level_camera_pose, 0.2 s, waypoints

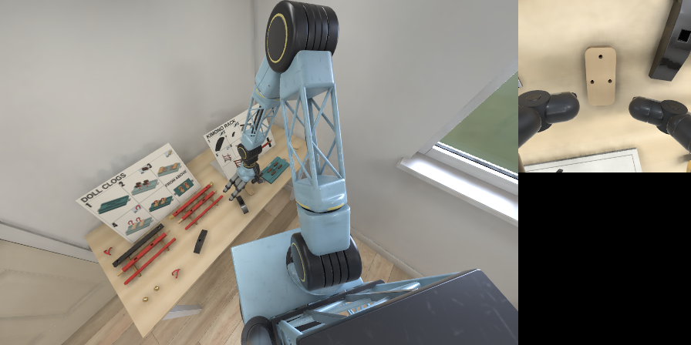R -61 852 529, -7 100 -5, -81 -9 -58, 44, tips 0 -35 158, 30 125 157, 0 32 160, -30 125 157. Base. Camera 905, 0 81 59, 100 0 0
R485713382493600495419491442044t500500500i500500500m500500500r500500500 B500500500

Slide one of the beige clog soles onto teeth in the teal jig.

R485714382493600495419491442044
